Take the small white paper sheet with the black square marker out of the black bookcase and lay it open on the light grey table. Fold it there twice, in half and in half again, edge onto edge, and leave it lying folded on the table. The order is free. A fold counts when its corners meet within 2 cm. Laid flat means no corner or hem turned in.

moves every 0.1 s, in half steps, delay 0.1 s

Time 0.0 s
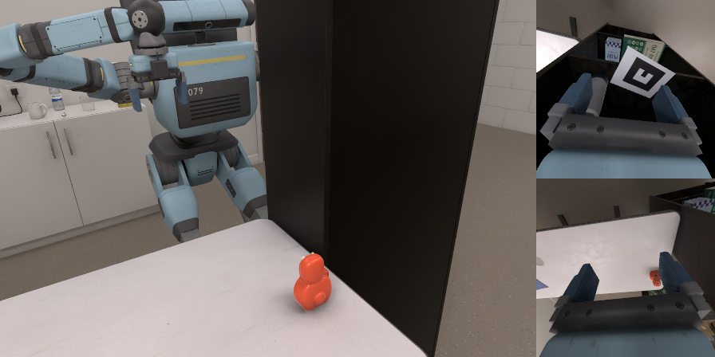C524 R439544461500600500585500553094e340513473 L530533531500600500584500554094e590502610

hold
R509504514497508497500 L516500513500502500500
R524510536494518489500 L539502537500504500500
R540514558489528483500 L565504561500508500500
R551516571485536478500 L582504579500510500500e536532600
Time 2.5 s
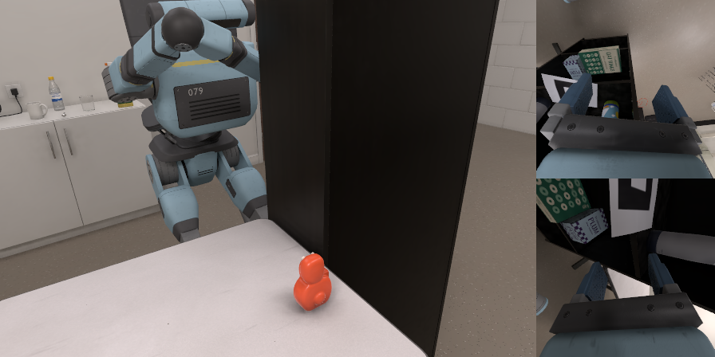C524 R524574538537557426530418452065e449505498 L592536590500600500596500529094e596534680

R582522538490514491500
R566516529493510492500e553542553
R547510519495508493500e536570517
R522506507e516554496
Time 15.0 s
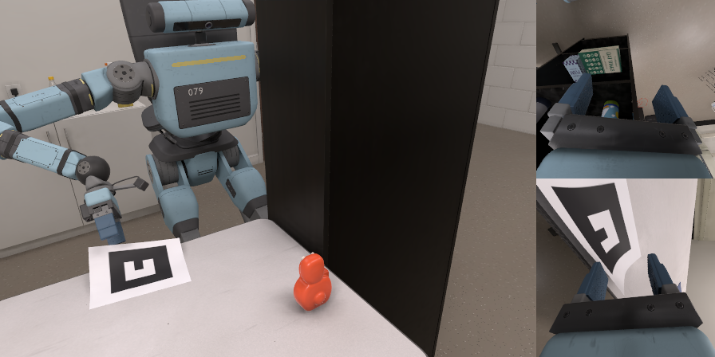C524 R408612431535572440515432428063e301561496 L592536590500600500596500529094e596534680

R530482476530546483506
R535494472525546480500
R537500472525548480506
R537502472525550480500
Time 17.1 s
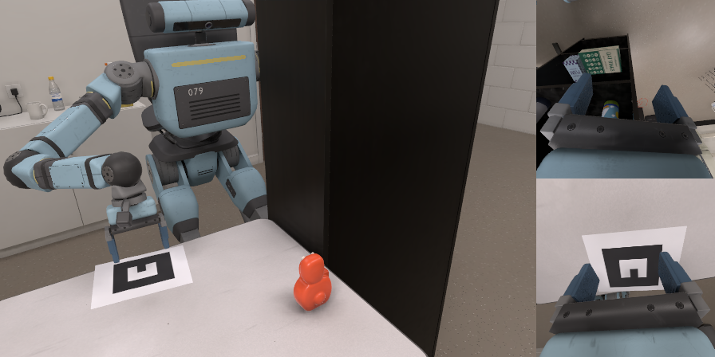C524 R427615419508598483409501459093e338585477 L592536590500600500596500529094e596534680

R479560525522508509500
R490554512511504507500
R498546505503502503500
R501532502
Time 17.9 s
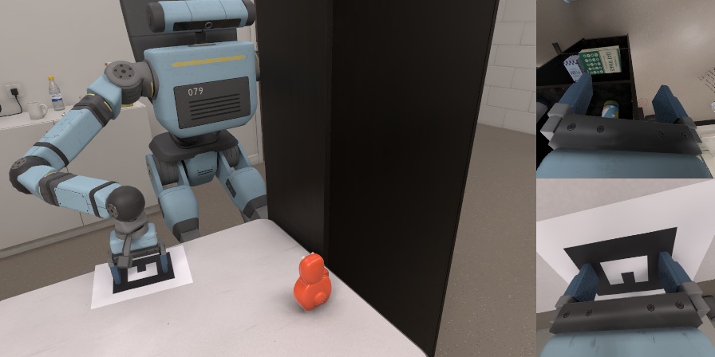C524 R422633425500600500406500466093e338590479 L592536590500600500596500529094e596534680

R505504492500496500500
R511504483500494500500
R515504476500492500500
R515504471500490500500
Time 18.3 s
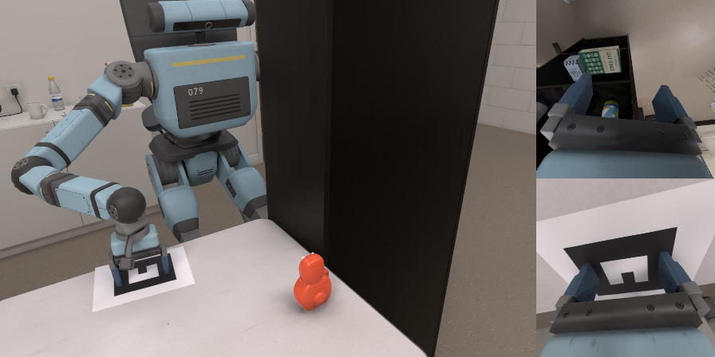C524 R424633423500600500407500463093e340591478 L592536590500600500596500529094e596534680

R516504469500488500500
R516504469500488500500
R516504473500490500500
R511500479500492500500
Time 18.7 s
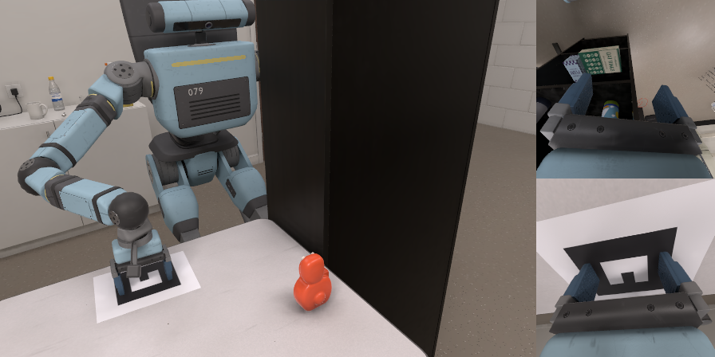C524 R427633416500600500411500455093e346590476 L592536590500600500596500529094e596534680

R506488487
R505472492
R507458489
R509452484
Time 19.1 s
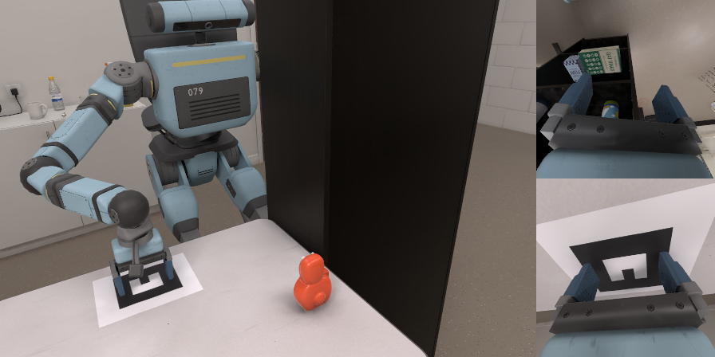C524 R429629413500600500412500453093e349589474 L592536590500600500596500529094e596534680

R511456479
R511466479
R506482487
hold
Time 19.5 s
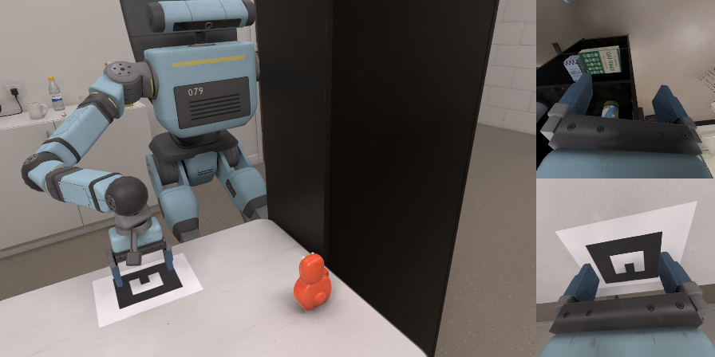C524 R431621409500600500412500453093e353585471 L592536590500600500596500529094e596534680

R500500500
hold
R499502503
R492514514
R487526522
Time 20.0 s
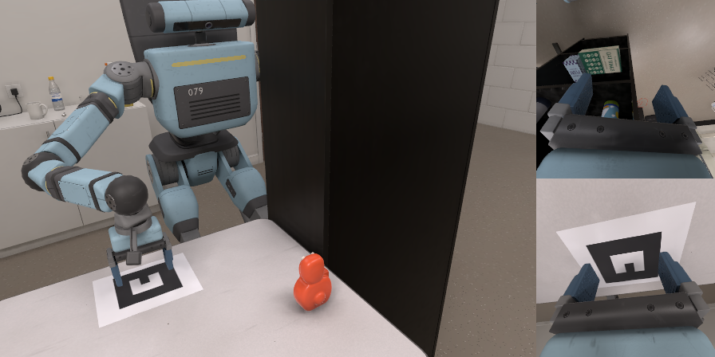C524 R431621410500600500412500453093e353585471 L592536590500600500596500529094e596534680

R485538524500498500500
R488542519
R493540511
R499532503
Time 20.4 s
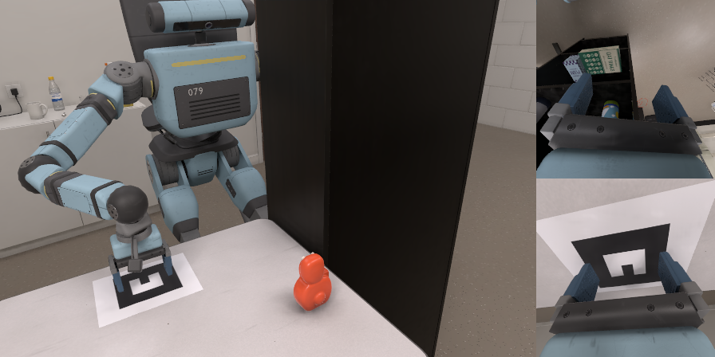C524 R428629414500600500412500452093e348588474 L592536590500600500596500529094e596534680

R500524500
R500514500
R500506500
hold
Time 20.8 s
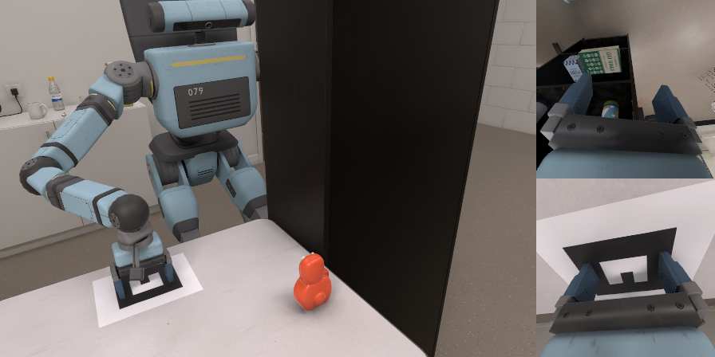C524 R428633414500600500412500452093e348590475 L592536590500600500596500529094e596534680

hold
R500504500500500500490
R500504500500500500490
R500504500500500500490
R500504500500500500490
R500504500500500500490
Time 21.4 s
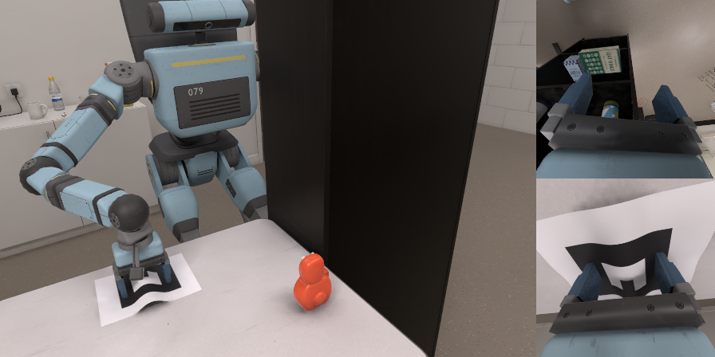C524 R428633414500600500412500452082e348590475 L592536590500600500596500529094e596534680

hold
hold
hold
R500504500500500500493
R500500500
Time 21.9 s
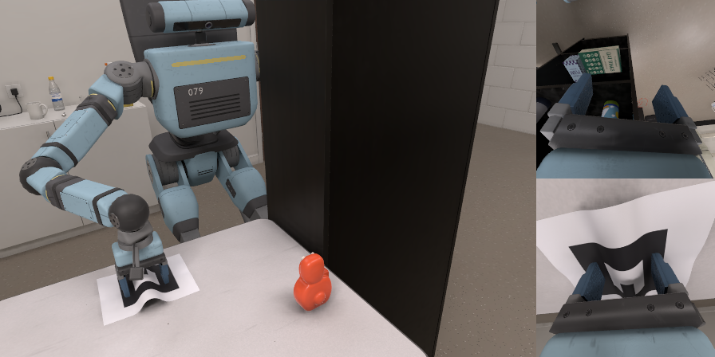C524 R428633415500600500412500452067e348590475 L592536590500600500596500529094e596534680

R500496500500500500495
R500490500
R500484500500500500496
R500482500
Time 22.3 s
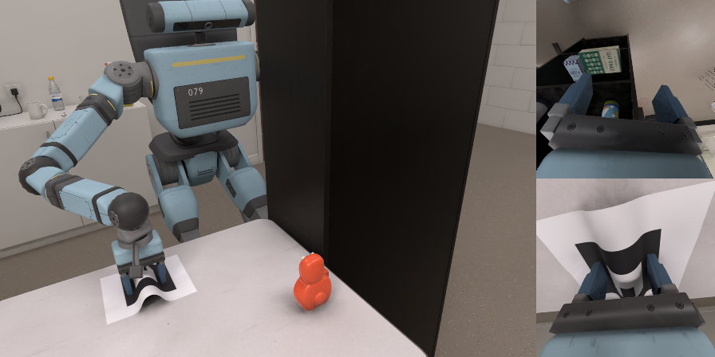C524 R428632415500600500412500452058e348589475 L592536590500600500596500529094e596534680

R500482500500500500496
R500480500
R500476500500500500492
R500474500
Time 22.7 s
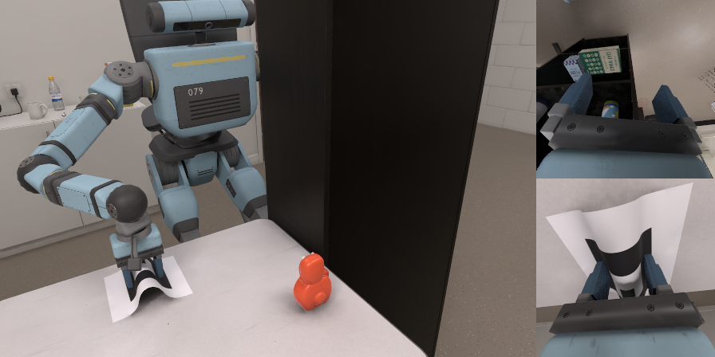C524 R428627415500600500412500452046e348588474 L592536590500600500596500529094e596534680

R500474500500500500490
R500474500
R500476500500500500490
R500478500500500500490
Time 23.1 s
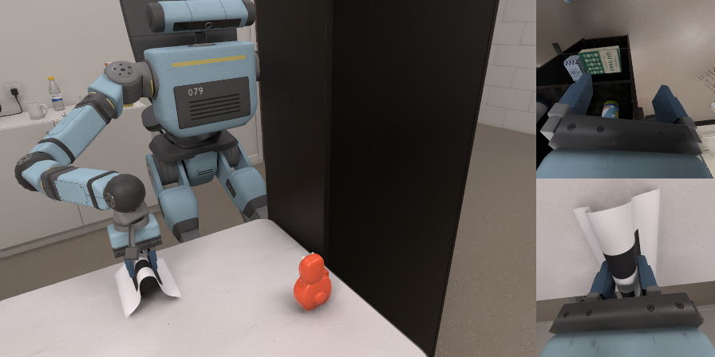C524 R428622415500600500412500452027e347586473 L592536590500600500596500529094e596534680

R500480500500500500490
R500488500500500500490
hold
hold
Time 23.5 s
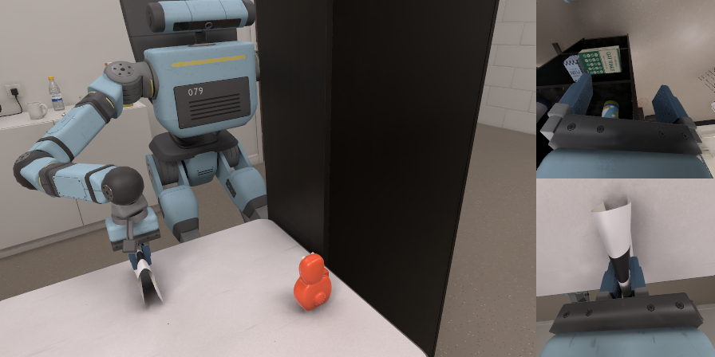C524 R428618415500600500412500452016e347584473 L592536590500600500596500529094e596534680

R500500500500500500492
R500500500500500500492
R500500500500500500495
hold
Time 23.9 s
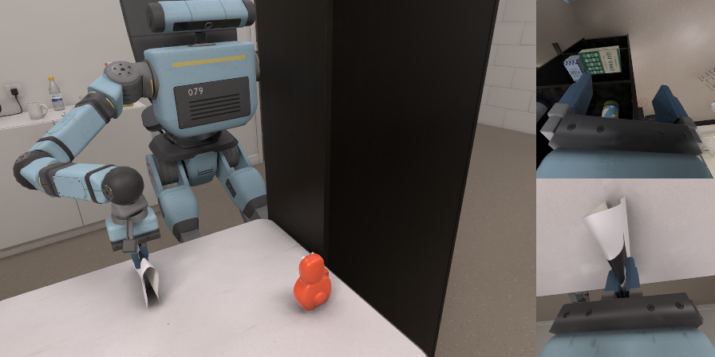C524 R428618415500600500412500452002e347584473 L592536590500600500596500529094e596534680

hold
hold
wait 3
R504486501503500497500
R507472502507500489500
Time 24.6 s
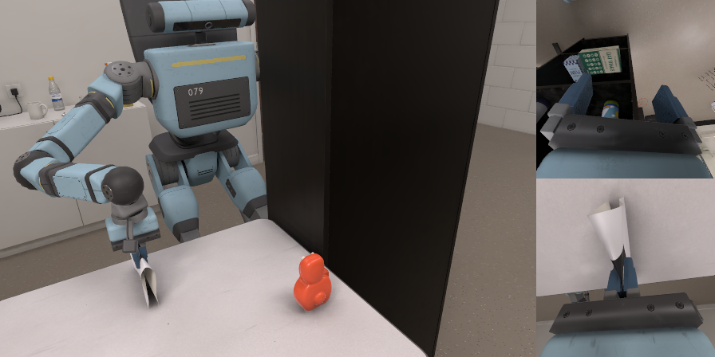C524 R428618415500600500412500452002e347584473 L592536590500600500596500529094e596534680

R512472504511500477500
R520480508517500466500
R524488508524500459500
R527494509524500455500
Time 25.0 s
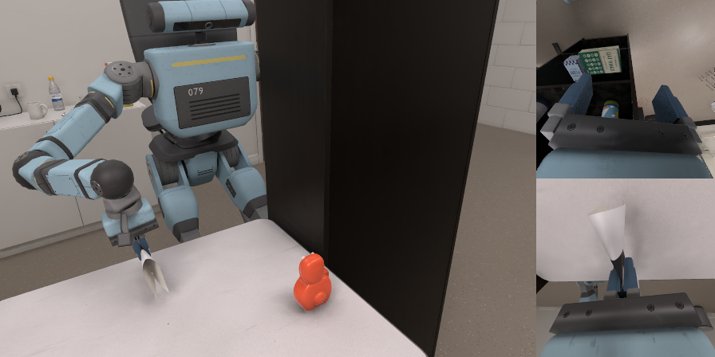C524 R431613416516598508414518453002e346585473 L592536590500600500596500529094e596534680

R527496509523500453500
R525496510525500452500
R522496509524500455500
R519502506522500460500
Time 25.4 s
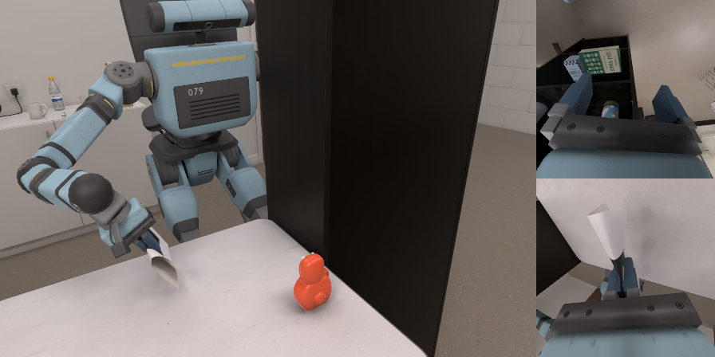C524 R437612418548584526427555460002e346591476 L592536590500600500596500529094e596534680

R509516501518500468500
R496534495511500479500
R481548490505500490500
R474552486
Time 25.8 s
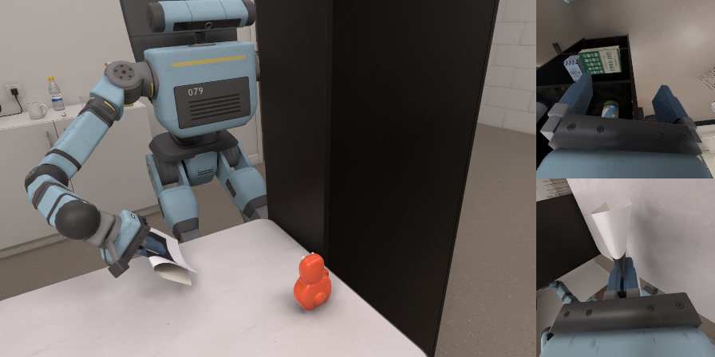C524 R439615418566566536442575469002e347597480 L592536590500600500596500529094e596534680

R470552483
R468548482500500500500
R471542485
R477532489
